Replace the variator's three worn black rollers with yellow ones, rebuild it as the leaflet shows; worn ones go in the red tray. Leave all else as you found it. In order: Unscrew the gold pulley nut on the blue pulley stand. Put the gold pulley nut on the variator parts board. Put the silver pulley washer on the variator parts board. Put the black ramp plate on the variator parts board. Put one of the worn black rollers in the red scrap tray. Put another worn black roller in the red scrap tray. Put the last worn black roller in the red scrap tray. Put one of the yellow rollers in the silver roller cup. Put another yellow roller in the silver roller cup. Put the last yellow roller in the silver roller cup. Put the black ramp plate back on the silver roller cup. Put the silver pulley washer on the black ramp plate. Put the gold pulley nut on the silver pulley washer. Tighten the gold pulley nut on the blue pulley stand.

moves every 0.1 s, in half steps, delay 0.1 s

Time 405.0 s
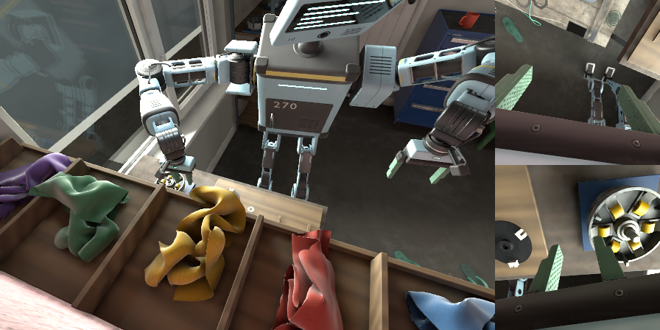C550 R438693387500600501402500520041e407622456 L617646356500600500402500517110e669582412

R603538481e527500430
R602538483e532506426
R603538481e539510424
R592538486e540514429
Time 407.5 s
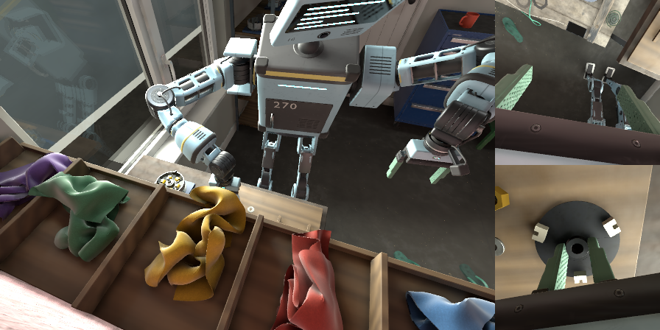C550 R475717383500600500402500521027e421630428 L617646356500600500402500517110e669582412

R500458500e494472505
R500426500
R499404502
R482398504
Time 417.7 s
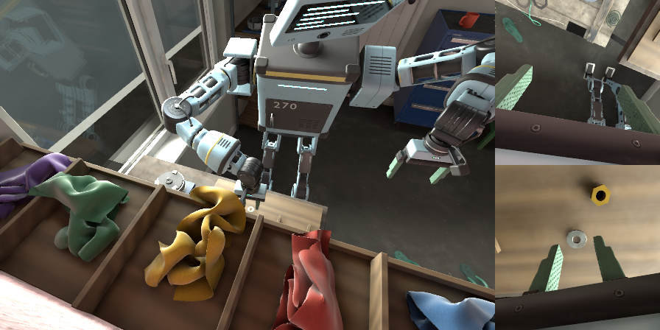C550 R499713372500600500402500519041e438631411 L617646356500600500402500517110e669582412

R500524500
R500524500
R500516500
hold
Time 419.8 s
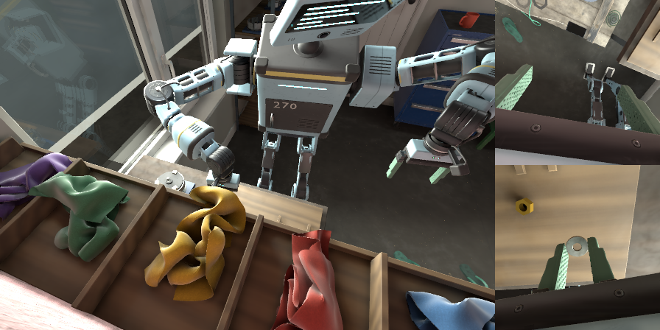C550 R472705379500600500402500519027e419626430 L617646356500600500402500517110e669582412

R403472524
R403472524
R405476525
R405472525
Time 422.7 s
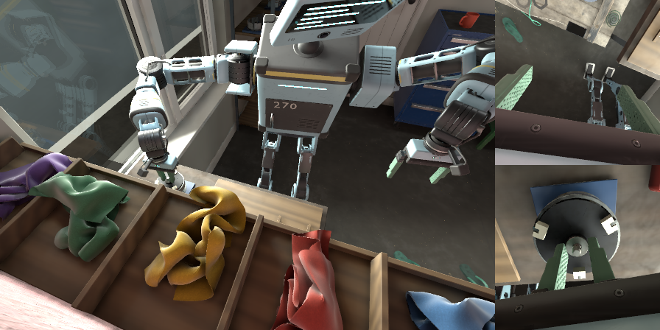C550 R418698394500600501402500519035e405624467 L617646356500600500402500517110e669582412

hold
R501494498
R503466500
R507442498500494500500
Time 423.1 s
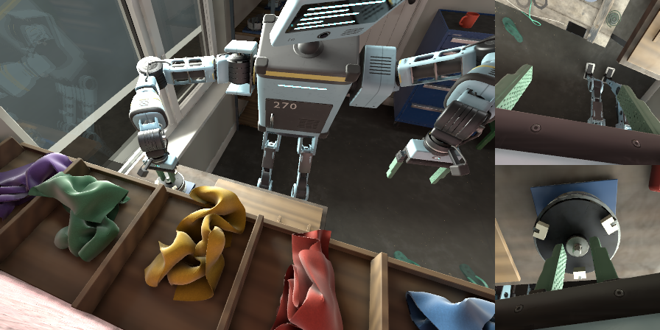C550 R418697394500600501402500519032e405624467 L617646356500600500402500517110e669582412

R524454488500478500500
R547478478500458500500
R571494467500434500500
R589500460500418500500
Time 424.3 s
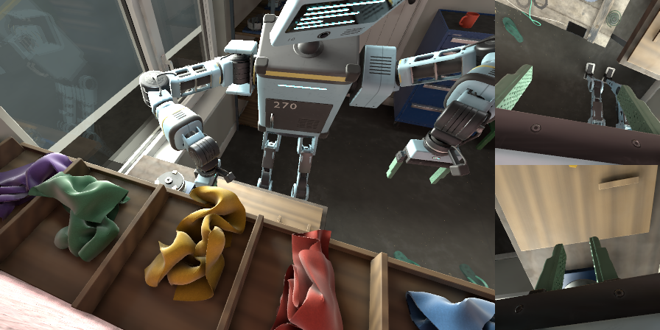C550 R467688371500600500481500402032e418619432 L617646356500600500402500517110e669582412

R590520459500418500500
R580546466500428500500
R551568476498452499500
R524582488498476499500
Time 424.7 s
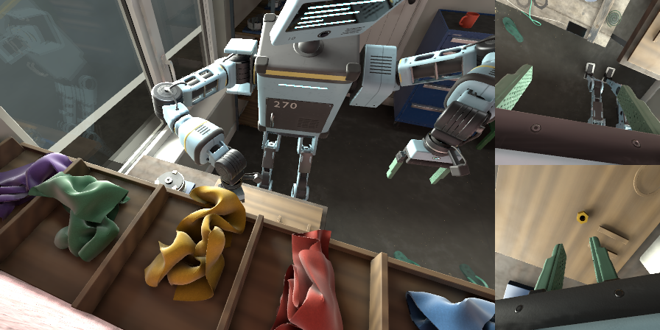C550 R485695362500600500538501408032e431621416 L617646356500600500402500517110e669582412

R506576495498490499500
R501558498
R500532500
R499512502
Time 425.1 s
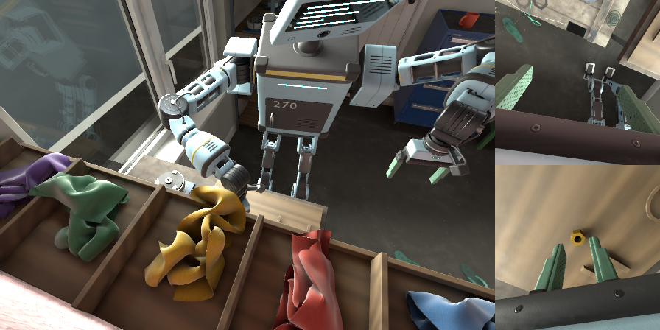C550 R487710361500600500545500410032e435630413 L616646356500600500402500517110e669582412

hold
hold
R498508499e504496495
R500518497502502501500
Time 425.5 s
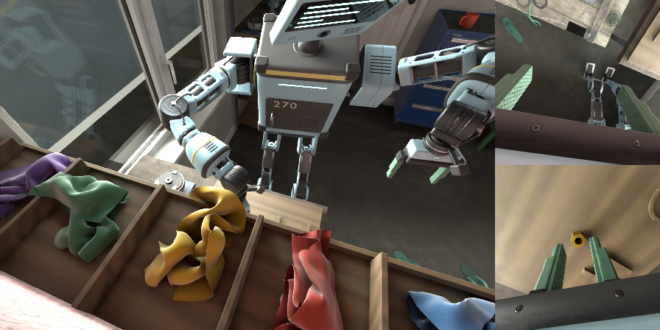C550 R487711362500600500544500410032e435630413 L617646356500600500402500517110e669582412

R500522497
R498522499500500500500
R498524499
R500522500
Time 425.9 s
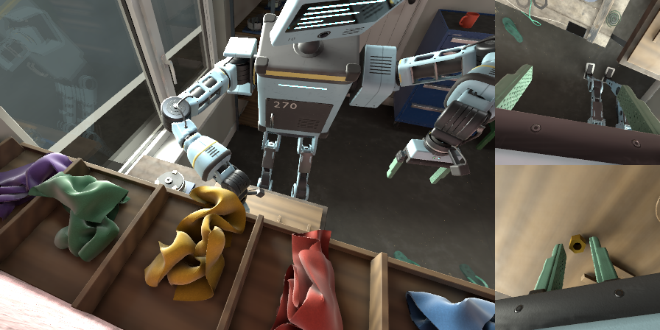C550 R486715361500600500544500410032e437632412 L617646356500600500402500517110e669582412

R500514500
R500506500
hold
hold
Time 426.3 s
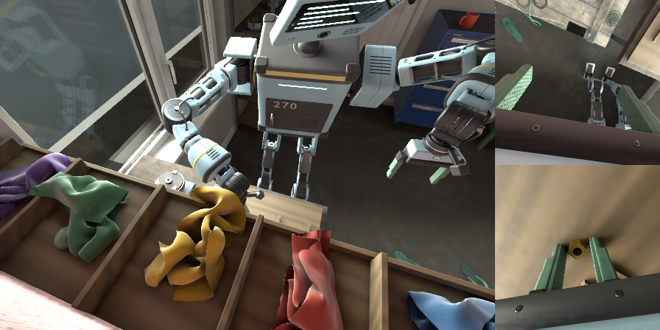C550 R486718361500600500544500410032e437633412 L617646356500600500402500517110e669582412

R500498500500500500482
hold
hold
hold
R500496500
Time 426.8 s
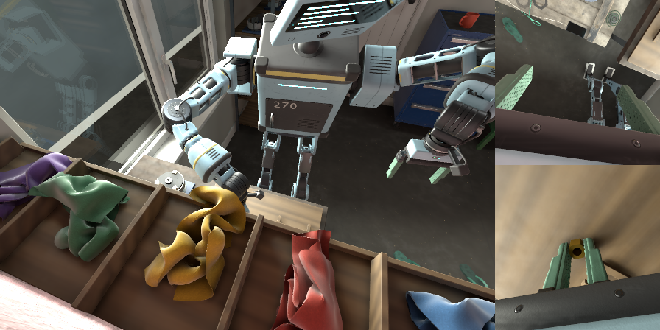C550 R486718361500600500544500410019e437633412 L617646356500600500402500517110e669582412

R497476500
R492456504500496500500
R469458514500488500500
R442472526500478500500
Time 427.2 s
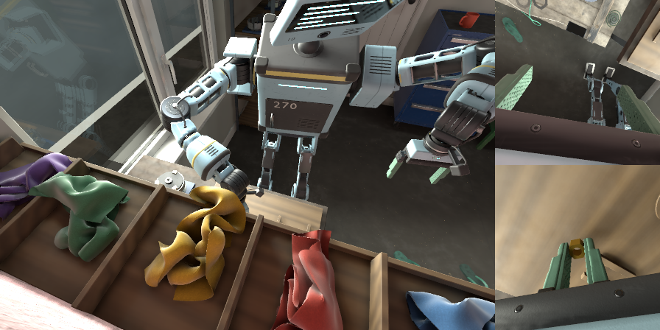C550 R486713361500600500545500411018e435631413 L617646356500600500402500517110e669582412

R422476535501470498500
R412472541502466501500
R408468543502464501500
R407468542502464501500e446478572
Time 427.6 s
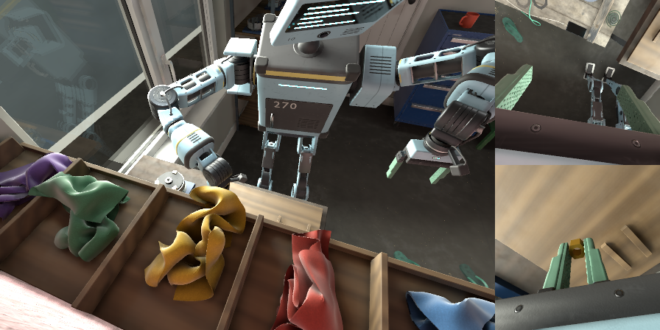C550 R470706369500600500562500422018e424627424 L616646356500600500402500517110e669582412

R408468540500466500500e452480574
R408470543500466500500e457486578
R407468542502464501500
R407470542502464501500
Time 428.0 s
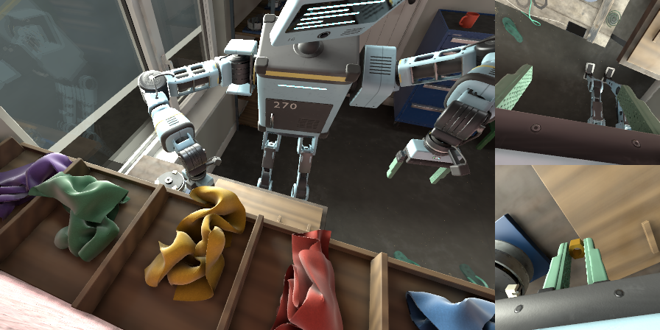C550 R451699378501600500581499441018e413623441 L617646356500600500402500517110e669582412

R407468542502464501500
R408470543502464501500
R412470541500466500500
R421476537500468500500
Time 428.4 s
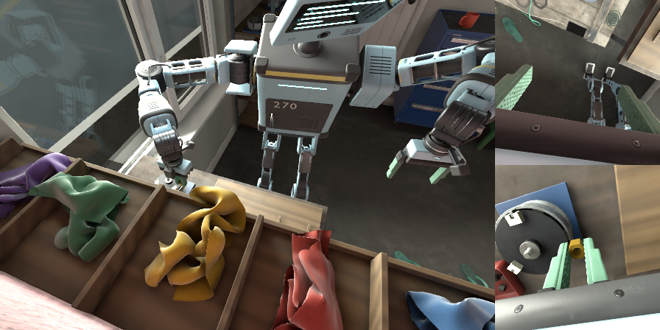C550 R430693387500600501594500465018e407623458 L617646356500600500402500517110e669582412

R445496525502478501500
R470514512500488503500
R488514503
hold
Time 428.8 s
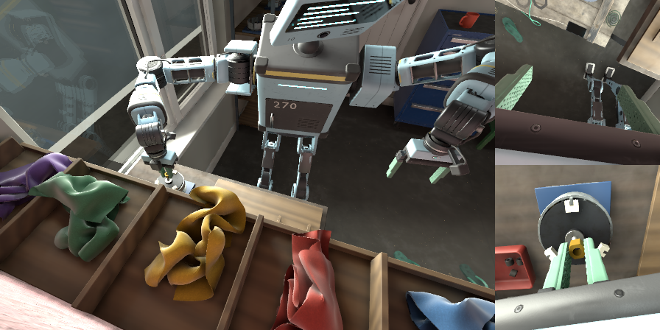C550 R418691393500600501598500482018e405624467 L617646356500600500402500517110e669582412

hold
hold
R500504500500478500500
R500506500500460500500
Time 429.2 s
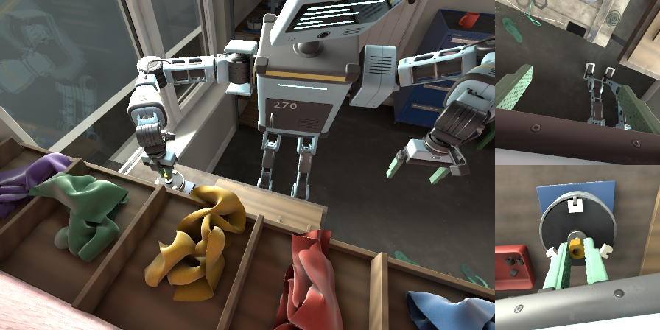C550 R418692393500600501599500484018e405624467 L617646356500600500402500517110e669582412

R500508500500470500500
R500510500
R500512500
R500516500
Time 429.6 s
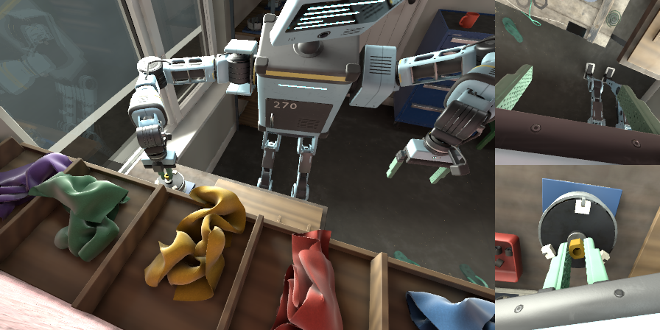C550 R418693393500600500600500502018e405624467 L617646356500600500402500517110e669582412

hold
hold
hold
R500506497
R500498497
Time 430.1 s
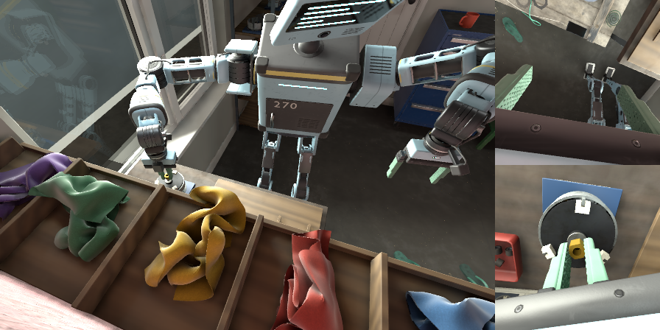C550 R418693393499600500600501502018e405624467 L617646356500600500402500517110e669582412

R500496497
hold
R502502501e500492500
R500510500
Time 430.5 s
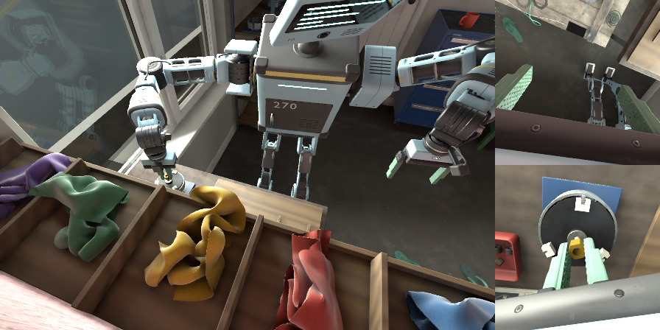C550 R418693393500600500600500502018e405624467 L617646356500600500402500517110e669582412

R500512497
R500512500
hold
hold
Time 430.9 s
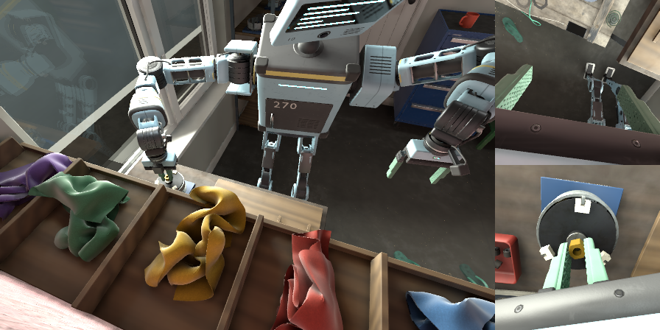C550 R418695393500600501600500502018e405624466 L617646356500600500402500517110e669582412

R500500500500500500500
hold
R500500500500506500500
R500502500500534500500
R500502500500564500500
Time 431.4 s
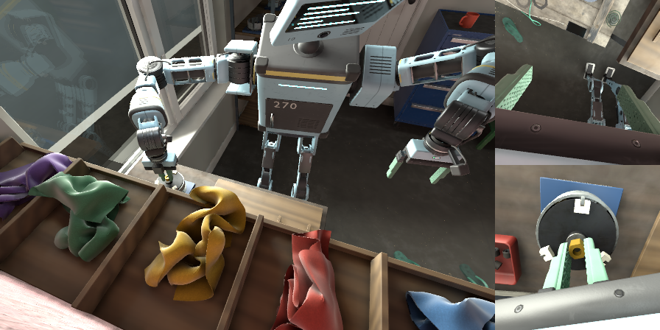C550 R418695393500600501600500500018e405624466 L617646356500600500402500517110e669582412

R500502500500590500500
R500502500498606499500
R500502500498610499500
R501502498500610500500e500494500
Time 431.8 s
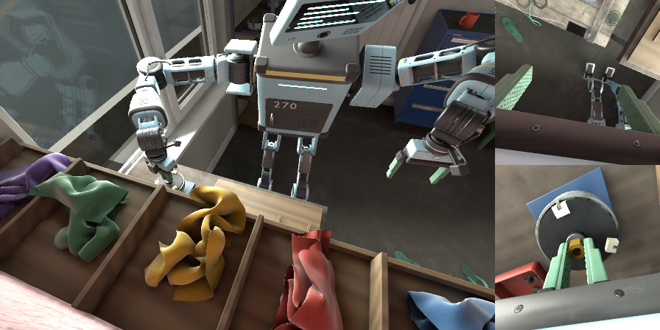C550 R418695393500600501581500441018e405625466 L617646356500600500402500517110e669582412

R501502498500612500500
R501502498498612499500
R501502498498612499500
R502502497500612500500
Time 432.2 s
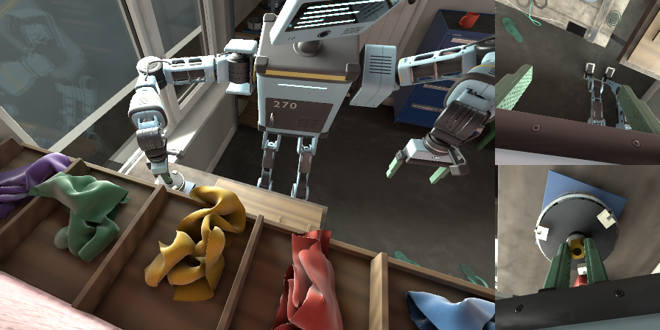C550 R417695393500600501511501401018e405624466 L616646356500600500402500517110e669582412

R502502497498612499500e500496497
R502502497497612500500
R502502497499612502500
R501502496498612499500
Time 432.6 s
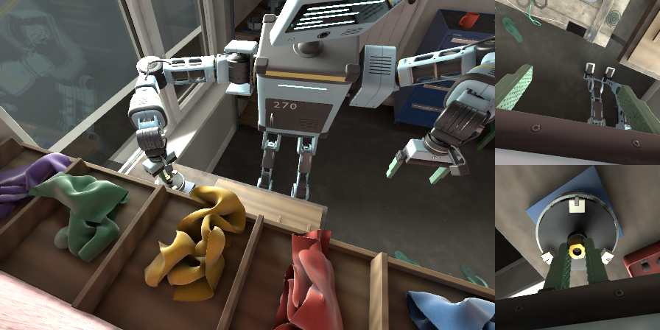C550 R418695393500600501432501426018e405624466 L617646356500600500402500517110e669582412

R501502496498612499500
R501502496499612502500
R501502496499612502500e500494500
R499502494497612500500
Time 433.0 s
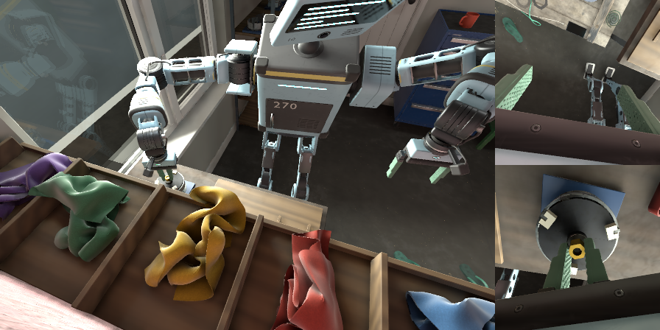C550 R418695394500600501400500501018e405625467 L617646356500600500402500517110e669582412

R499502494497612500500
R499502494499612502500
R499502494499610502500
R498502496499610502500e500496500
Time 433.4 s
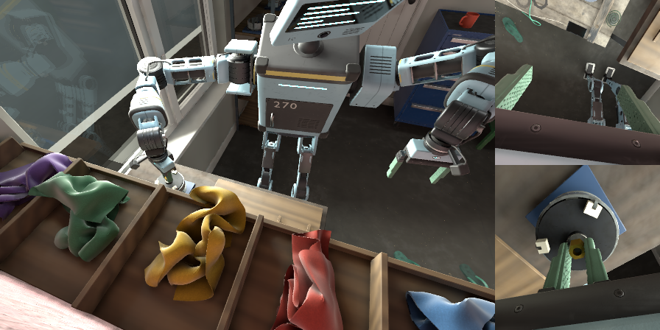C550 R418695393500600501435499576018e405624466 L617646356500600500402500517110e669582412

R498502496499612502500
R498502496499612502500
R498502496499612502500
R497502498499612502500
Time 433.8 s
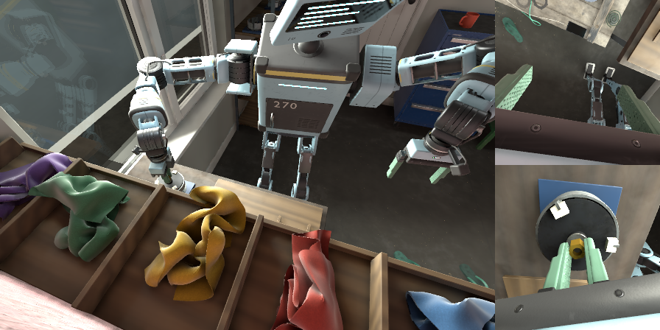C550 R418695393500600501513499599018e405624466 L617646356500600500402500517110e669582412

R497502498499612502500e500496500
R498502499499604502500
R498500499500566500500
R498500499500524500500
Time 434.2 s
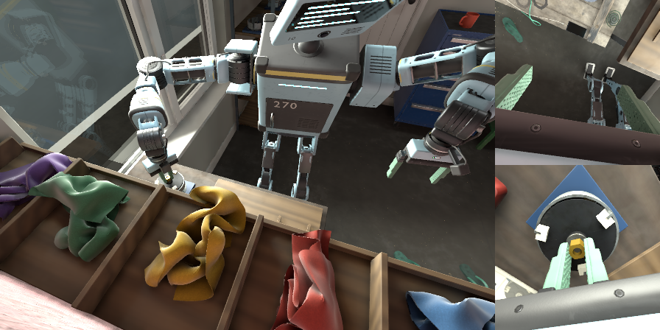C550 R418695393500600501581499559018e405624466 L617646356500600500402500517110e669582412

hold
hold
R500500500500466500514
R500500500500428500508
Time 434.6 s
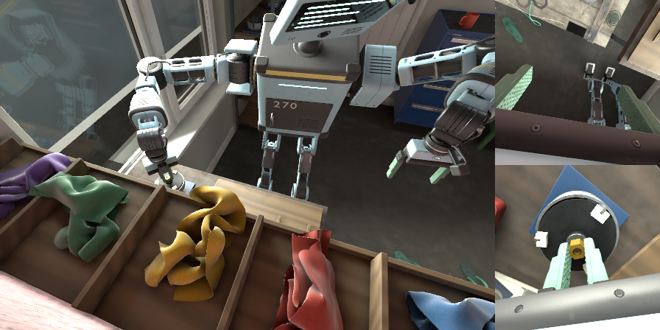C550 R418695393500600501587499549018e405624466 L617646356500600500402500517110e669582412

R500500500500404500500
R500500500500394500500
R500500500500388500500e500494497
R500502500500386500500
